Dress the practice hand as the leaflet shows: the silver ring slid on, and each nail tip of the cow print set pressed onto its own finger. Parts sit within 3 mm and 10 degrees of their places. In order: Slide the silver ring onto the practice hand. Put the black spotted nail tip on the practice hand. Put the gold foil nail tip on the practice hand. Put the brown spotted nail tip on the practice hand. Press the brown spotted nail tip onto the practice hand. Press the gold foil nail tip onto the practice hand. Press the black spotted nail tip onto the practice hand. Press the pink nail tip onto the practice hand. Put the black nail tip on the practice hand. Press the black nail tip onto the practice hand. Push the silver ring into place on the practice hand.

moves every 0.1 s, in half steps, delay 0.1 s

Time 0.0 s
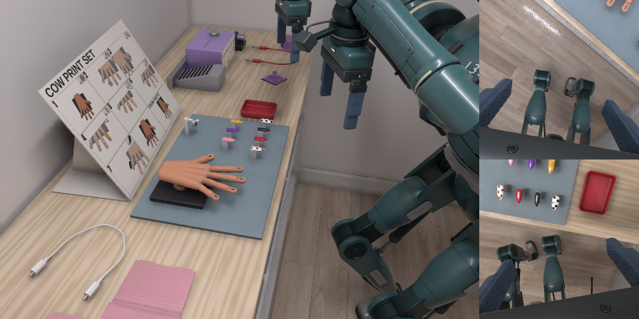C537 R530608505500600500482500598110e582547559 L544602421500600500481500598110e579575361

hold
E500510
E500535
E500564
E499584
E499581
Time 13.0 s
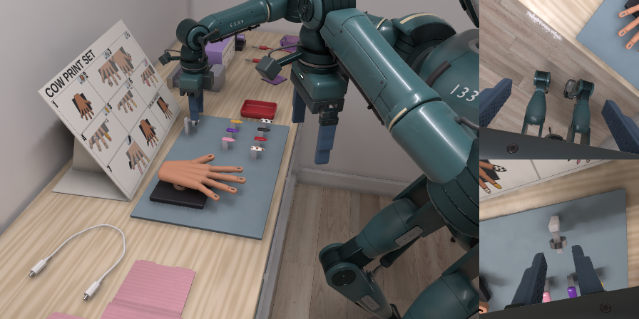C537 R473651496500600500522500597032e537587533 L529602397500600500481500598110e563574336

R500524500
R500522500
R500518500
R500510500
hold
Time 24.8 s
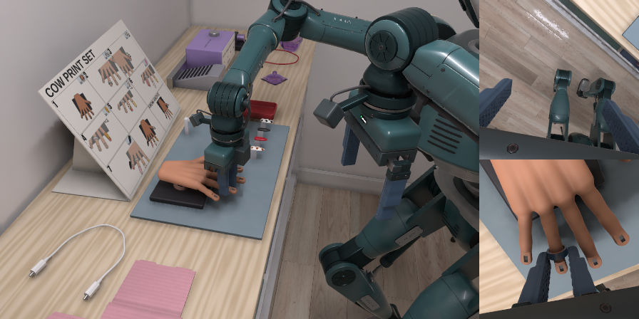C537 R495655428499600500546501589023e526583494 L544602367500600500481500598110e593570314

R496502501
R494500501
R494500503
R494500503
R494500503
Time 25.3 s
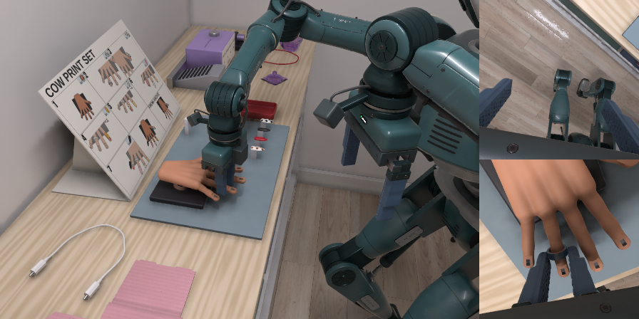C537 R493655428499600500546501589023e525584494 L544602367500600500481500598110e593570314

R494500501
R494500501
R494500503
R493500503
R493500503
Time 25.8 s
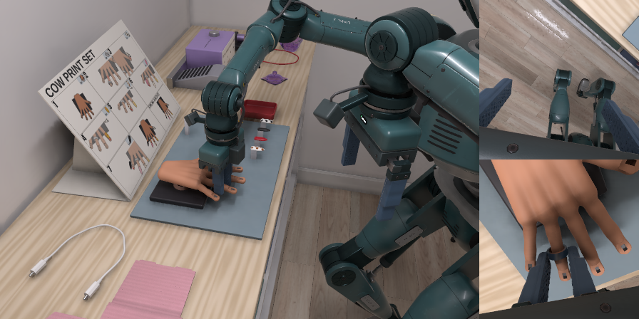C537 R492655429499600500546501589023e525584494 L544602367500600500481500598110e593570314

hold
R498500500
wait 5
R498498500
R498498502
R496498503
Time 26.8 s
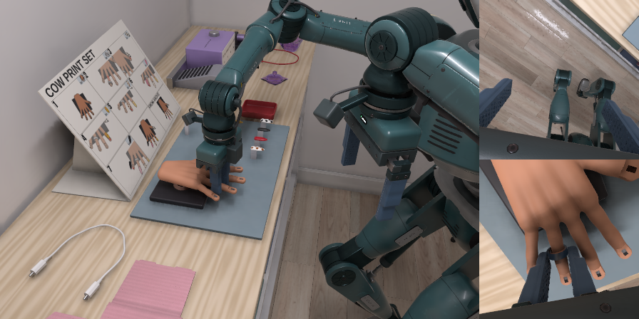C537 R491655429500600500546500589023e525584494 L544602367500600500481500598110e593570314

hold
R496498503
R494498503
hold
R500500500500500500500
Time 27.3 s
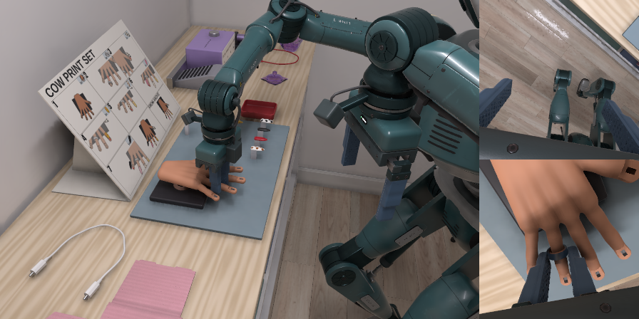C537 R491655429500600499546500589023e525585494 L545602367500600500481500598110e593570314

hold
hold
hold
hold
hold
hold
R500500502
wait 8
R502502500
hold
R504502499
R506500499
R504500497
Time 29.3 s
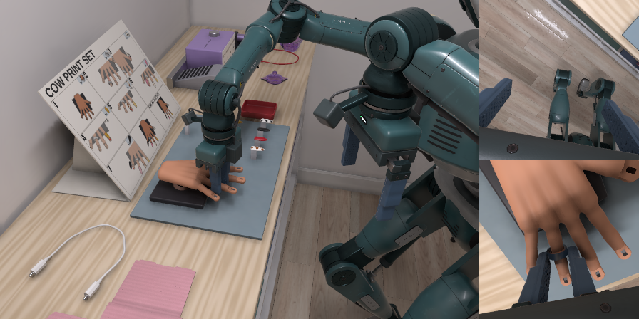C537 R491655429500600499546500589023e525584494 L544602367500600500481500598110e593570314

R504500497
R504500497
hold
hold
hold
hold
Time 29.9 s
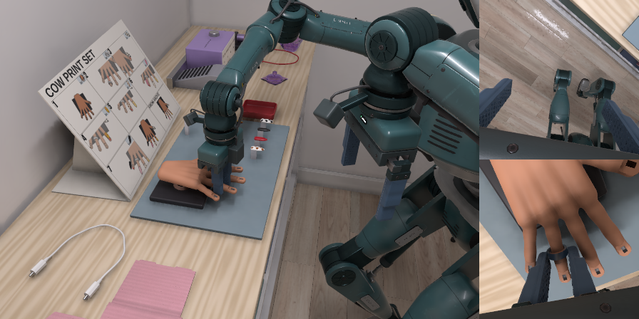C537 R492655429500600499546500589023e525584494 L544602367500600500481500598110e593570314

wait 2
R500500500500500500514
R500500500500500500503
R502500500
R504500499
R506500499
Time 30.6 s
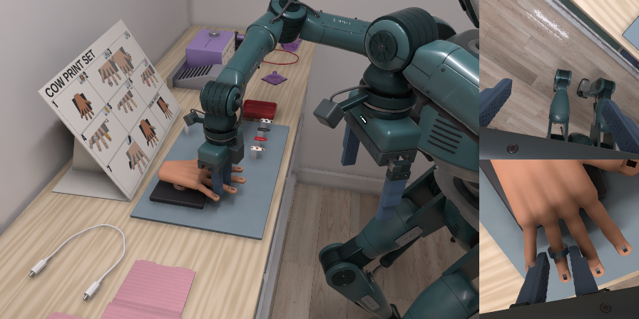C537 R492655429500600499546500589026e525584494 L544602367500600500481500598110e593570314

R506500499
R506500497
R506500497
R506498499
hold
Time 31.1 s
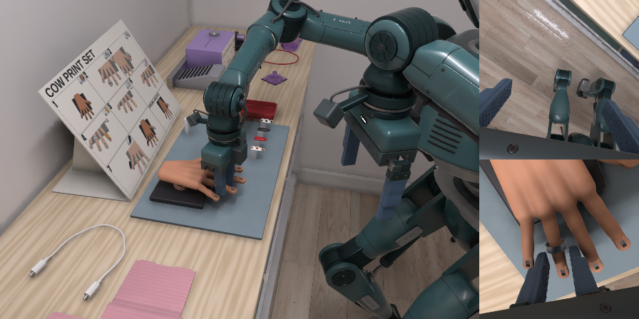C537 R494655428500600499546500589026e525584494 L544602367500600500481500598110e593570314

R500500500
hold
hold
R500500500500500500495
R500502500
R500502498500500500497
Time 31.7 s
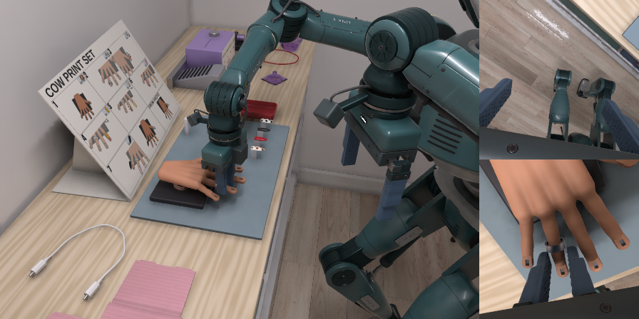C537 R494655428500600499546501589021e525584494 L544602367500600500481500598110e593570314

hold
R500500500
R498500502
R496500503
R496500503
R496500503
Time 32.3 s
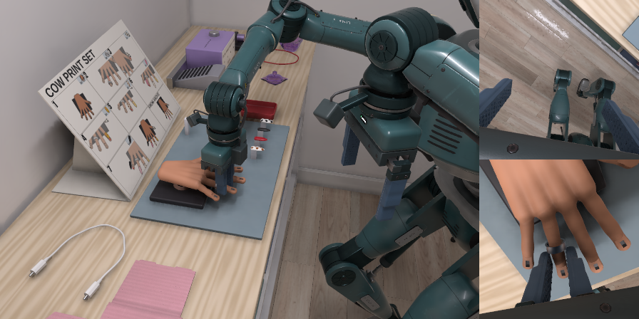C537 R493655428500600499546500589018e525584494 L544602367500600500481500598110e593570314

R494500501
R494500501
hold
R496500503
hold
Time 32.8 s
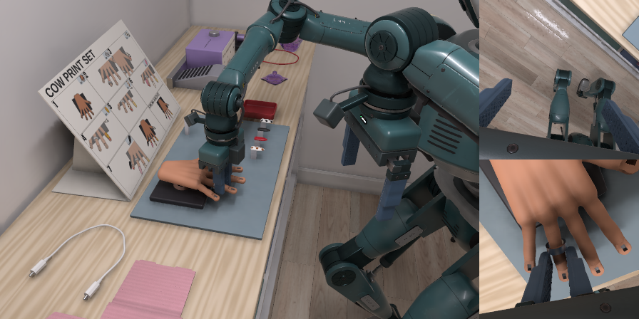C537 R492655429500600499546500589018e525585494 L544602367500600500481500598110e593570314

R496500503
R496500503
hold
hold
hold
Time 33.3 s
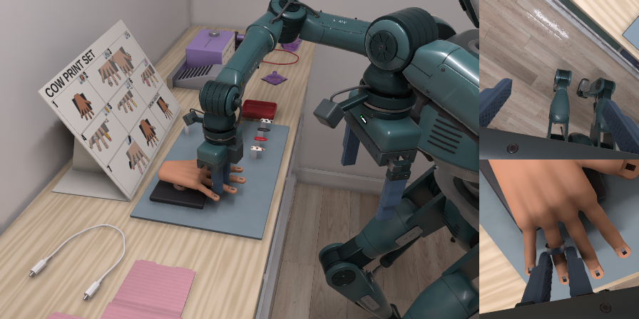C537 R491655429500600499546500589018e525585494 L544602367500600500481500598110e593570314

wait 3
R502498498
R504496497
R506488497
R504478499
R504474499
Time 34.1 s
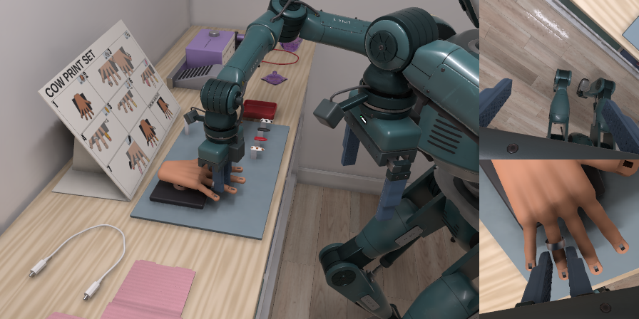C537 R492653429500600499546500589018e526583495 L544602367500600500481500598110e593570314

R504478499
R502486500
hold
hold
hold
R504490511500498500514
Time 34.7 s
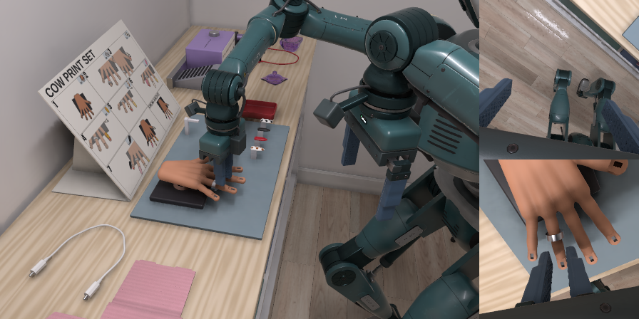C537 R493649429500600499546501589018e526582495 L544602367500600500481500598110e593570314

R509480525500496500500
R513478538500494500500
R517482548500494500500
R521486555500494500500
R523488559500492500500
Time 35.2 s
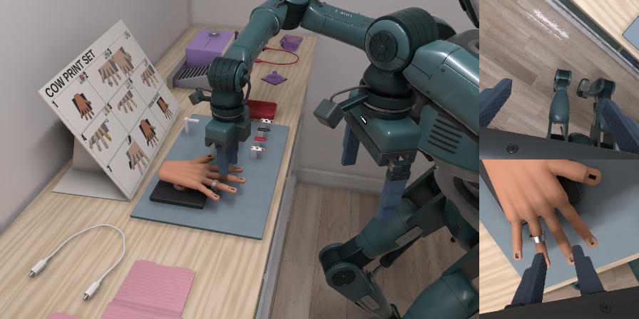C537 R496645438500600499542501591032e528579507 L544602367500600500481500598110e593570314

R526490564500492500500e522486565
R527494568500492500500
R527496570502492498500
R529496570502490498500
R529498570500490500500
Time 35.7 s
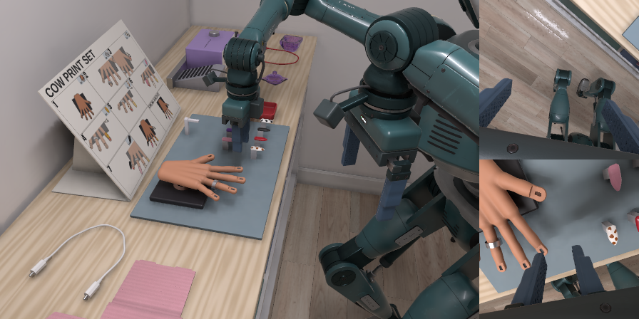C537 R504643458500600499534501594032e536577525 L544602367500600500481500598110e593571314

R529498570500492500500
R527498568502492500500
R526500564502492498500
R524502561500492498500e538510550
R523502555500494500500e539508548
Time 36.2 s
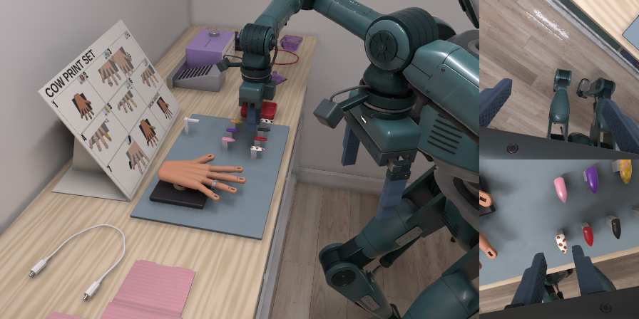C537 R511643474500600499527501596032e546580542 L544602367500600500481500598110e593570314

R519500545500494500500
R515500538
R508500523502498500500
hold
hold
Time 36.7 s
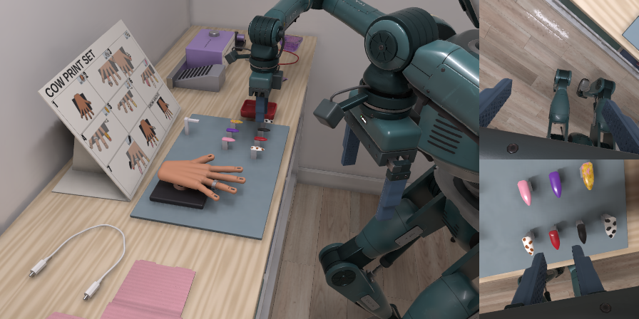C537 R515643484500600499524501597032e552583549 L545602367500600500481500598110e593570314

hold
R503504516
R507510535
R509516549
R510520555
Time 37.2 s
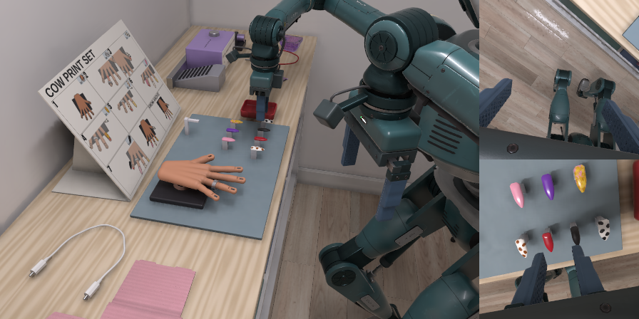C537 R516644488500600499523501597032e557586553 L544602367500600500481500598110e593570314

R513524557
R512528555
R508530543
R504528532
R503516518
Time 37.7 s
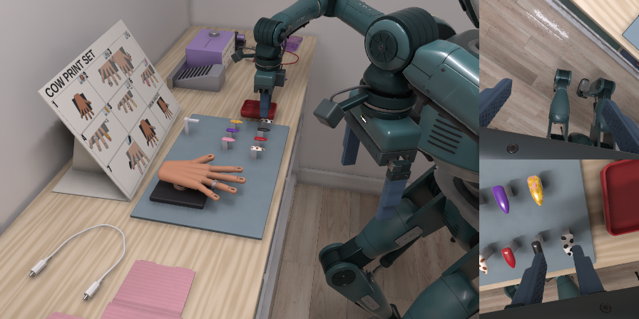C537 R519651502500600499524501597032e566593560 L545602367500600500481500598110e593570314

hold
hold
hold
R498508500500500500495
R496514501
R496520501500500500497
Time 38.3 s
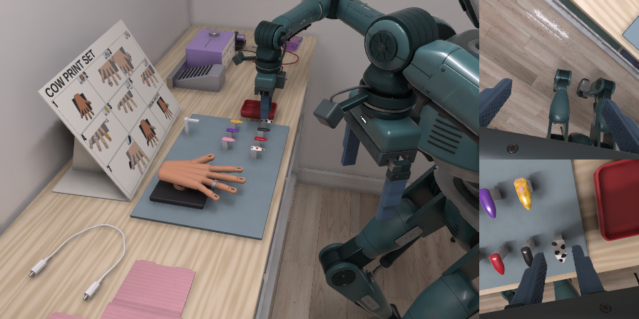C537 R519653503500600499524501597027e567594561 L545602367500600500481500598110e593570314

R498520500
R498520500
R498516500
R498510500500498500500
hold
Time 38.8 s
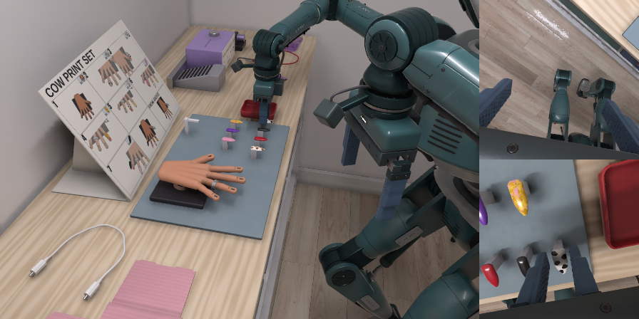C537 R518658503500600500523500597026e566594560 L544602367500600500481500598110e593570314

hold
hold
R500500500500500500495
hold
R500500500500500500495
hold
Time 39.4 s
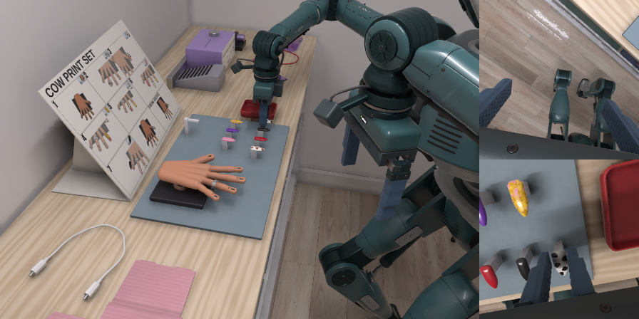C537 R518659503500600500523500597017e566594560 L544602367500600500481500598110e593570314

R500498500500500500495
hold
R500500500
R500500500500502500505
hold
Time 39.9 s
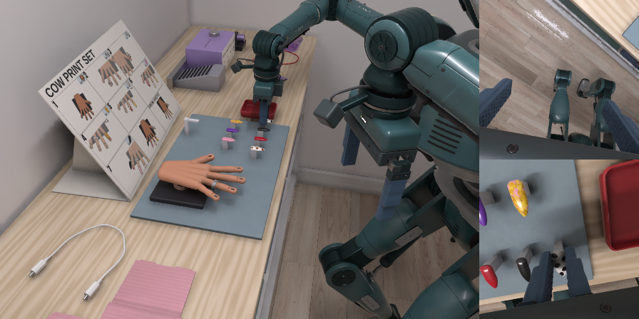C537 R518658504500600500523500597016e566594560 L544602367500600500481500598110e593570314

R500500500500500500500
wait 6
R500498500
R500494500
R500490500
R500490500
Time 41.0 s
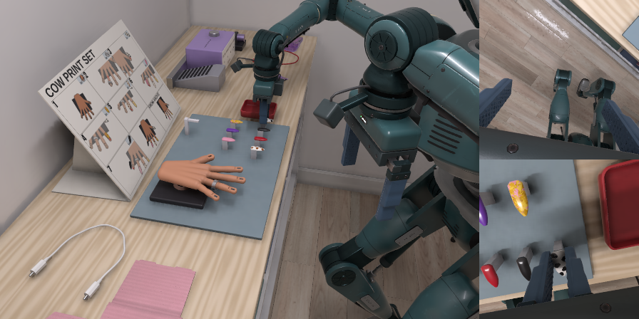C537 R518657504500600500523500597016e566594560 L544602367500600500481500598110e593570314

R500490500
R500490500
hold
hold
hold
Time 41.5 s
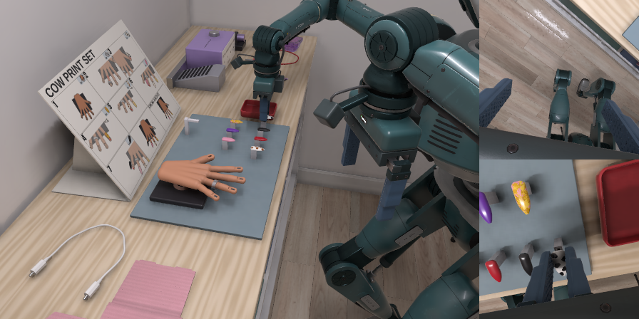C537 R518655504500600500523500597016e566594560 L544602367500600500481500598110e593570314

R496490489500492500500e491484494
R492480477500486500500
R484476466500482500500
R478480459500478500500
R473484452500474500500
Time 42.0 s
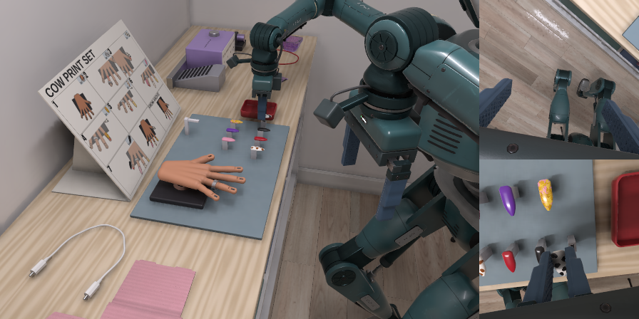C537 R515651497500600500510500599016e560589556 L544602367500600500481500598110e593570314

R470488449500474500500
R467492445500472500500
R467494441498470500500
R464496440498470500500
R463498442500470502500
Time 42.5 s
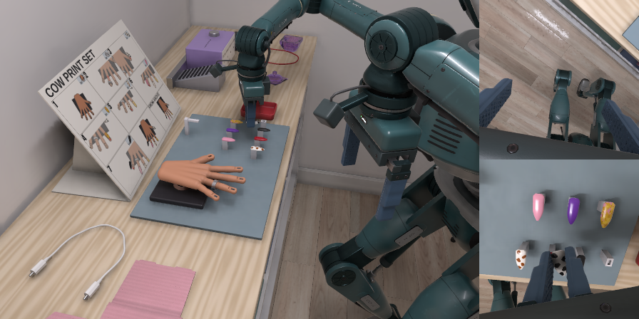C537 R506649482501600500484501599016e547584544 L544602367500600500481500598110e593570314

R461500442500470502500e457486443
R461502444500470500500
R461502446500472500500
R464504450498472500500
R467504455498474502500
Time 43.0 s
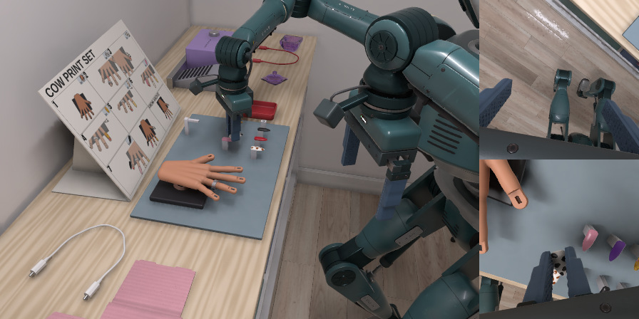C537 R495649468501600500457501590016e536583529 L544602367500600500481500598110e593570314

R468506459500478502500
R469506467500482500500
R475506474500484500500
R485504486
hold
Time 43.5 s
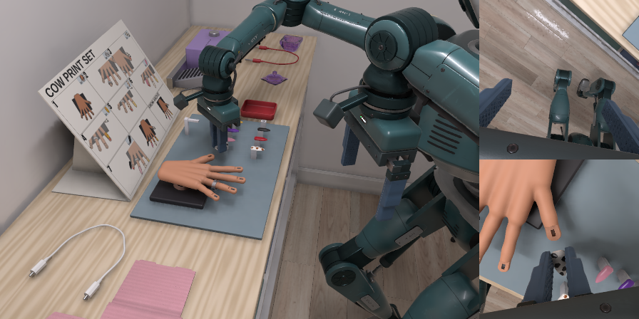C537 R488651460500600500444500583016e531584520 L544602367500600500481500598110e593570314

R500500500500498500500
hold
hold
hold
R495502497
R491502494
